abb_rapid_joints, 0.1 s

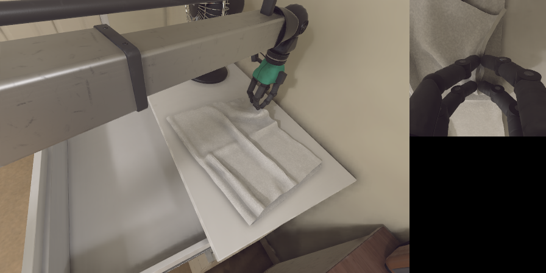R joints 73 298 300 0 -90 13, 367 -1031 227, 0 0 -100, 7 -100 0, 0, tips 19 -4 148, 18 11 148, -18 7 147, -18 -9 148. Torso joints 834. Camera 13 -608 602, 55 -37 -75, -43 -89 12
MoveAbsJ [72.9,297.9,300.2,-0.1,-90.0,13.0], vmax, fine, tool0;
g_MoveTo 0.0;
Set_thumb [18.6,-3.9,148.2];
Set_index [18.4,11.5,148.3];
Set_middle [-18.4,7.2,147.3];
Set_ring [-18.4,-8.6,147.9];
Set_torso [834.3];

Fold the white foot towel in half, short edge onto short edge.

MoveAbsJ [72.6,299.4,301.7,-0.1,-90.0,13.3], vmax, fine, tool0;
Set_thumb [18.5,8.5,142.5];
Set_index [18.4,-7.6,140.3];
Set_middle [-18.4,-8.9,139.8];
Set_ring [-18.4,8.2,140.1];
